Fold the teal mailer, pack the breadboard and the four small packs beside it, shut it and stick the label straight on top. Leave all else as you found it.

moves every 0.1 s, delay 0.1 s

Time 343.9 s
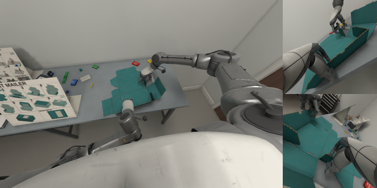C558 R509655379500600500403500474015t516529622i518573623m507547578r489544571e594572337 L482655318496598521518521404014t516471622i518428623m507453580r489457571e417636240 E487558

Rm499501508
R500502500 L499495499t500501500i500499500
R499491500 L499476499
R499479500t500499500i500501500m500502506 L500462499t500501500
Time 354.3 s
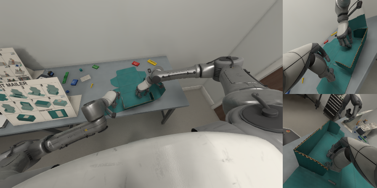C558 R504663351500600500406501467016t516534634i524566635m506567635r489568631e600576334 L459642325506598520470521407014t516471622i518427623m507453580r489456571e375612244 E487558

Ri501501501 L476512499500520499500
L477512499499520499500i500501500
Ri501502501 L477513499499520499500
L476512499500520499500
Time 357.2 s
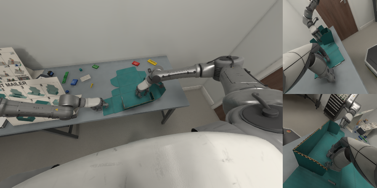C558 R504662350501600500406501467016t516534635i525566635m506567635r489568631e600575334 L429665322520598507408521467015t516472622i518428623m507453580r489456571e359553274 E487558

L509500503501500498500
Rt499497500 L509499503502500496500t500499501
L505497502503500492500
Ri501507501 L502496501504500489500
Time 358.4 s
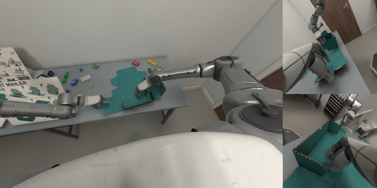C558 R504663351501600500406501467017t516534634i525566635m506567635r489568631e601576334 L434658323526596509410528467020t515477623i518428623m507453580r489456571e358551272 E487558

Rt500499502i501509503 L521483507498501505500t503484497
Ri501510503m501501501 L523486508t503483497
L521497507500501498500t503483497
Ri501510502 L517507506501501496500t501494500i500501500
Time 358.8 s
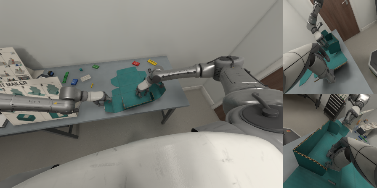C558 R504662351501600500406501467016t516535635i525566636m507568636r489568631e600576334 L439650326520598507408521467016t516472620i518428623m507453580r489456571e359546275 E487558

Rm499500499 L511513503t499504503i500504500
Rt500497500 L506515500t499504504i501506499m500500499r500500499
L503516498t499499503i502513495m500500497r500500497
L502517497t499497503i503514494m500500496r500500497
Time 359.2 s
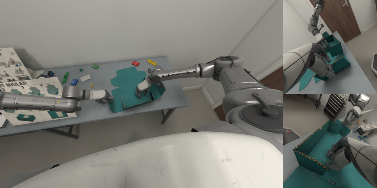C558 R504663351501600500406501467016t516535635i525567636m506568635r489568631e600576334 L442650328523597508408524468000t519457615i518433623m507453579r489456570e359548277 E487558

Rt499497500 L502514498t499493500i502514494m500500497r500500497
Lt500490497m500500497r500500497
Rt499497501 L501500500t501487496i502509497m500500497r500500497
Ri501510502 Lt501486495i502510496m500500497r500500497
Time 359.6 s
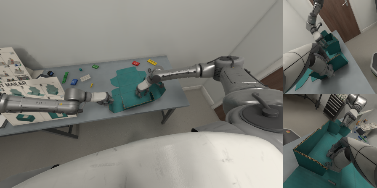C558 R504662350500600500406500467017t516534634i525567635m506568635r489568631e600575334 L443654326523597508408524468000t518459620i520444619m507453574r489456566e360552276 E487558

L501499500t501485495i502512495m500500497r500499497
L501497500t501484494i500513494m500500497
L502490501t501482492i501514492m500499498r500499498
L505483502499500501500t502480491i503515491m500499498r500499498
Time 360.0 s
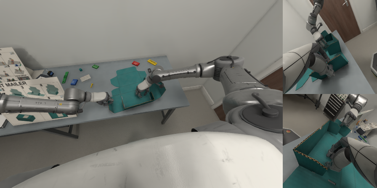C558 R504662351501600500406501467017t516535634i525567635m506568635r489568631e600575334 L443653326523597508409524467000t518459621i520445620m507453570r489455563e359552275 E487558

Rt499496501 L511476504499500504500t502478490i503516490m500499498
L517473506498501506500t502478490i503517490r499499499
L523472508497501508500t502478489
L529474511497500508500t502478489i503517489
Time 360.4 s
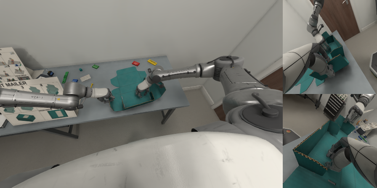C558 R504662351501600500406501467017t516534634i525567635m506568635r489568631e600576334 L447644328516598506407517467000t518459622i520445621m507452568r489454561e360545278 E487558

L532479512497500508500t503478489
Ri501510502 L533484512498501507500t503477489
L533490512498501507500t503477489i504518487
L531495511498501506500t503478490
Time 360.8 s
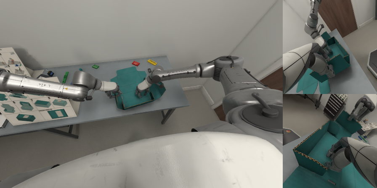C558 R504662351501600500406501467017t516534634i525567635m506568635r489568631e600576334 L459636332505600501406505466000t518459622i520444622m507452568r488454561e368539288 E487558

L521498508t502478490
L505500502t502483493i503515490
Rt499495501 L483501494502500496500t500494498i501506497
L465502488503500492500t500501500i499500500
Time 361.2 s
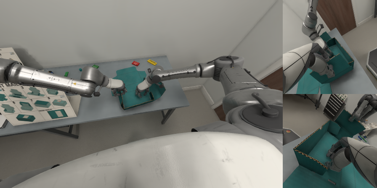C558 R504662350500600500406500467016t516535634i525568635m506568635r489568631e599576333 L464634334500600500406501467000t518460621i520443622m507452568r488454561e374537296 E487558

L462503487503500491500i500499500
L466502489502500493500i500499500
L466498489501500495500
Rt499495502 L463495491500500497500t500501500i500498500
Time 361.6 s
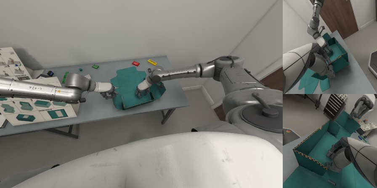C558 R504662351501600500406501467017t516534634i525567635m506568635r489568631e601576334 L450635329511599504406512467000t518461621i520442622m507452568r488454561e364537283 E487558

L467496508500500498500t499505500i499495500m500500501
R501510498 L474498530500500498500t498509501i498489501m500502504r500502505
R501500500 L481503546t498510501i498488501m500502508r501503507
R500489505i501508502 L487509551500500499500t499506501m500501508r501502507e533495538
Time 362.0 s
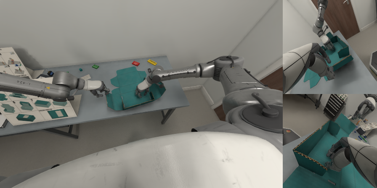C558 R504662351501600500406501467018t516534635i525569636m506568635r489568631e600575334 L437634335516599506407517467008t517467622i518434623m507453571r489456564e366524283 E487558

R494487520i501505502 L497524543501500498500t500502500m500499506r500500505e519528528
R487490535t500502499i500494499 L504540529501500498500m500499504r500500503e513549523
R482496543t501504499i499491498 L509550519502500498500i500499500r500500502e514555520
R482499545t501504499e463504515 L512550514502500498500e514554516
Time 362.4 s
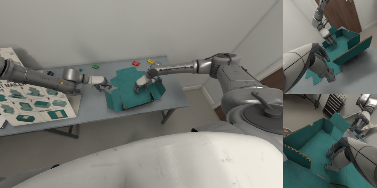C558 R500659360500600500406500467023t515531635i526572637m506568635r489568631e596574335 L436646351518598505407519468014t516471622i518428623m507453579r489457570e376531295 E487558

R488505535 L510533508r500500501
R492508523 L505511502501499500500
R497515509 L502501498
R500515501
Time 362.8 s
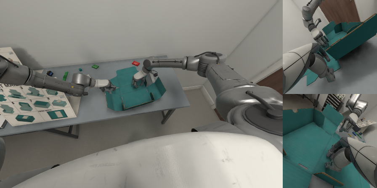C558 R496662373500600499406500467018t516534635i525568636m506568635r489568631e584576339 L440657354520598506408521468015t516471622i518427623m507453580r489457571e380544298 E487558

R501512498 L500500498
R501512498
hold
Rt500501500
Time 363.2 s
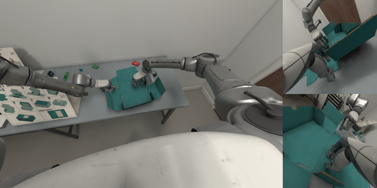C558 R495663375501600500406501467018t516533634i525567635m506568635r489568631e582577340 L439657355520598507408521467015t516471622i518427623m507453580r489457571e379545300 E487558

hold
hold
L501513503
L501525506
Rt500502500 L503523505
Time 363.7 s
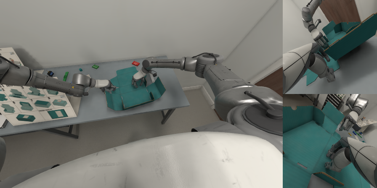C558 R495663375501600500405501467018t516533634i525567635m506568635r489568631e582577341 L439659356520598507408521467015t516471622i518427623m507453580r489457571e380547300 E487558

L504512503
L505504502
L507501502501500500500
L510501503501500498500
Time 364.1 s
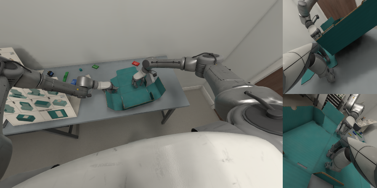C558 R495663375501600500405501467018t516533634i525567635m506568635r489568631e582577340 L441665357520598507408521467015t516471622i518427623m507453580r489457571e383552302 E487558

L509500503502500496500
Rt500503500 L506498502503500491500
L502496501504501488500t501495500
L502495501503501491500t501492500
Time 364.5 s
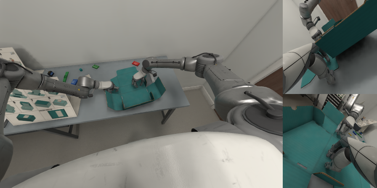C558 R495663376501600500405501467018t516533634i525567635m506568635r489568631e582577341 L443665358525596509409527468021t515477623i518427623m507453580r489457571e382555301 E487558

L503494501t502491499
R502512498 L505492501t502489498
L506490502500500500500t502488498
Rt501504499 L508488503499500503500t502487497
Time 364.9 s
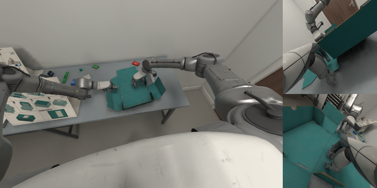C558 R495662375501600500405501467018t516533635i525567635m506568635r489568631e582577341 L444662358532594511411534469021t515478624i518427623m507453580r489457571e380556299 E487558

L510485503498501505500t503486497e508481510
L514484504497501507500t503484497e512477513
L518484506497501508500t503484497e515477514
L521485507498501506500t503484497e515483513
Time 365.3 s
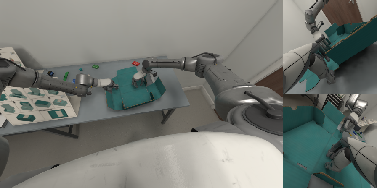C558 R495662376501600500405501467018t516533634i525566635m506568635r489568631e582577341 L445657359525596509409527468020t515476623i518427623m507453580r489457571e382548301 E487558

Rt501505500 L524487507t503483497e514489511
Ri500502501 L526493507e514498511
Rt501506500 L526499507e514504510
Rt501505499 L525504507t500499502e514508509
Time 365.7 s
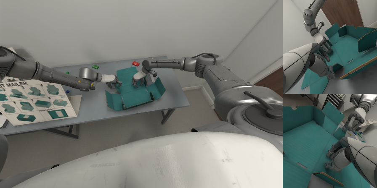C558 R495663376501600500405501467018t516533635i525567635m506568635r489568631e582577341 L453650362520598507408521468004t518461618i518427623m507453580r489457571e386542305 E487558

L524507507t499506504i500502500
L522510506501499497500t498510504i500503500
L519511506503499494500t499505503i500501500
L516514505504500492500t499503501i500503500
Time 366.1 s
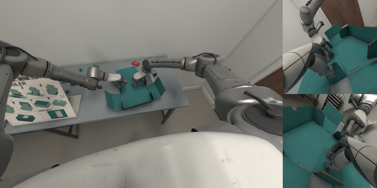C558 R495662375500600500406500467017t516534634i525568636m506568635r489568631e582577340 L462652365521597507408522468006t518463621i518429624m507453580r489457571e391546308 E487558

L514516505504500491500t500502501i501505500
L513520505503500492500
Ri499500500 L511523504502500493500i501505500
L506516502t500494499i500504498r500500499
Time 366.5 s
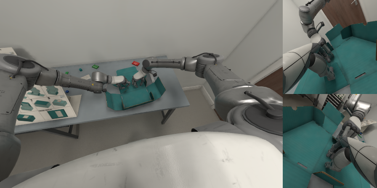C558 R495662375500600500406500467017t516534634i525567636m506568635r489568631e582577340 L469659367532594511411534469007t517467622i519433624m507453580r489457571e392559307 E487558

L501504500t501491498i501506497m500500498r500500498
L496487498499500503500t500494499i500503498m500500499r500500499
L490473497498500507500t499502501i499498501m500500501
Ri501500500 L485468496497500510500t498510501i498490502r500500501
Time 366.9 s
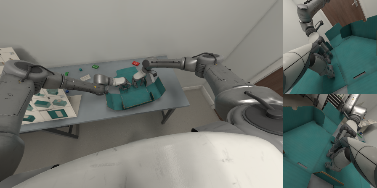C558 R495662375501600500406501467017t516534634i524567635m506568635r489568631e582577340 L470661367534593511412536469000t518459621i519439621m507453578r489457570e393562307 E487558

R501510497 L482472494496500510500t499505501i499496502
R501500496 L479472493497500508500t499505501i499496501r500500501
R500490494500502500500t501503500i500499500m500499501r500499500 L476472493498499505500t499505500i499496500
R498487487500508500500t500502499m501500500 L479481496497497507500
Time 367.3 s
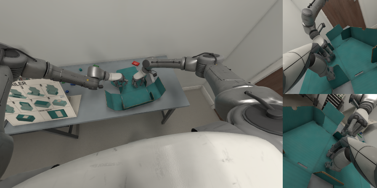C558 R495662374501600500406501467015t516536634i525567635m506568635r489568631e582577340 L463648364522597508408523468008t517467622i518432624m507453580r489457571e389544306 E487558

R496490478501514500500t500505499i499496499m500498500r500498500e517490497 L483492500495495511500
R497497473501517501500t500499501i500499500r500499500e517495495 L487500505494494513500i500499500
R497499473500518501500t499500500i500499500m500499500r500498500 L489502507495494513500
R496501472499518501500t500505498i500496499m500498499 L493502505497496509500
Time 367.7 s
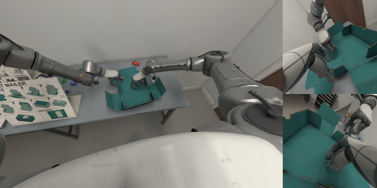C558 R494659367501600500401501484010t517540634i525565635m506566635r489566631e590573338 L455644364508600503408509461015t516471622i518428623m507453580r489457571e392532307 E487558

R494500472500518501500t500500501i500498500m500497500r500498500
R493499471500518501500t500501500m500499500 L499500499
R494500472500518500500t499496501i500502501
R495500474501518500500t500499500i500501500r500499500
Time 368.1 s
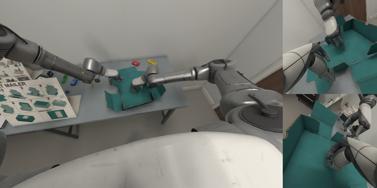C558 R492659355500600499401501511007t517540634i525563635m506564635r489564631e597582331 L452645366500600500409500458015t516471622i518427624m507453580r489457571e396529309 E487558

R495501476501517500500t500505499i500498499m500499500
R497507482500512500500t500500501i500499500
R497513489500507500500t499500500m500501500
R499517495t500505498i499497499m500499499
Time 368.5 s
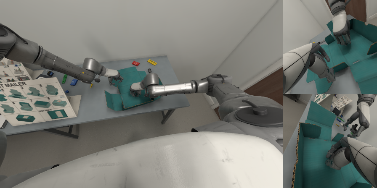C558 R490660346500600499406500533005t517541634i525562635m506563635r489563631e599596322 L452645366500600500409500458015t516471622i518427624m507453580r489457571e396529310 E487558

R499517498t500499500i500499500m500499500
R501514499t500499500i500501500m500501500
R501514499500500500500t500503499i500499500m500501500
Rt500508498i500497499m500499500
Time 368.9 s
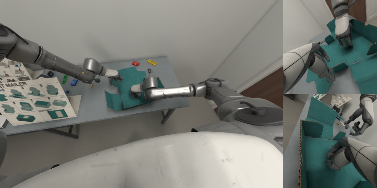C558 R489663346500600500407500536005t517541633i524561635m506563635r489563631e597599321 L452645366500600500409501458015t516471622i518427624m507453580r489457571e396529311 E487558

R501514499t501514496i499494498m500497499
Rt501517495i499493498m500496499
Rt501515495m500498499
Rt501512496i500499499 L498500500
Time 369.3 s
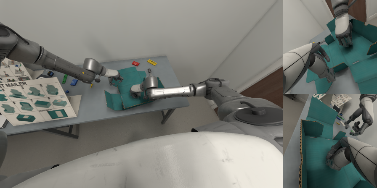C558 R489663346500600499407500536000t517543633i524556633m506561634r489563631e597599321 L452645367500600500409500458015t516471622i518427624m507453580r489457571e396529311 E487558

Rt500507498i500499500
Rt500505499i500500501m500501501
Rt500505499
Rt500504499i500501500
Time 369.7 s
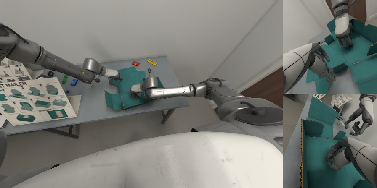C558 R489663346500600499407500535000t518545632i524556634m506561634r489563631e597599321 L452645367500600500409500458015t516471622i518427624m507453580r489457571e396529311 E487558

Rt500502500i500502501m500501501
Rt499500501i500503501m500502501 L498506500
Rt499500501 L496517501
Rt499499501i501503501 L496523501
Ri501503501 L497521501500501500500
